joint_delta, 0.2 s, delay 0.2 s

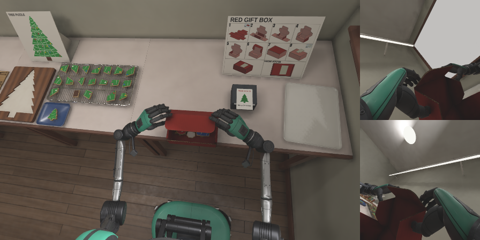R joints 28 21 -6 85 126 -58 -88, 574 -107 992, 43 85 -32, 10 31 95, 49, tips 14 16 124, 21 81 126, 4 79 125, -12 72 122, -28 74 110. L joints 26 12 1 88 114 -62 -83, 573 98 992, 45 -83 -33, -11 31 -94, 67, tips 15 -5 124, 21 -87 125, 4 -87 125, -12 -88 122, -28 -90 109. Torso joints 237. Base. Camera 267 -93 1764, 36 16 -92, 13 -98 -12

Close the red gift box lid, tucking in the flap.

R492492506496503488475498t500500500i500496500m500498500r500501500l500500500 L494498500495514492467498t501498500i500500500m500499500r500500500 B500500500
